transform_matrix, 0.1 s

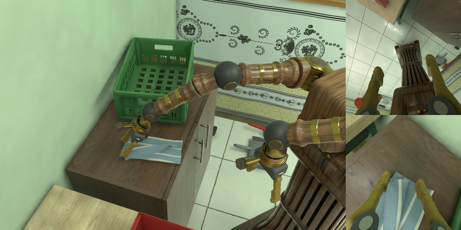R 695 -442 41, 52 -17 -84, -33 -94 -1, 60. L 414 14 232, 0 0 -100, 0 -100 0, 100. Camera 860 368 1048, -29 -63 -72, -90 43 -1
right matrix: 0.790 -0.329 0.517 0.695 -0.279 -0.944 -0.175 -0.442 0.546 -0.006 -0.838 0.041; gripper: 0.060
left matrix: 1.000 0.000 -0.002 0.414 0.000 -1.000 0.004 0.014 -0.002 -0.004 -1.000 0.232; gripper: 0.100

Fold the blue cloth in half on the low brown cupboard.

right matrix: 0.780 -0.383 0.496 0.693 -0.326 -0.924 -0.200 -0.441 0.535 -0.005 -0.845 0.026
left matrix: 1.000 0.000 0.000 0.414 0.000 -1.000 0.003 0.014 0.000 -0.003 -1.000 0.232
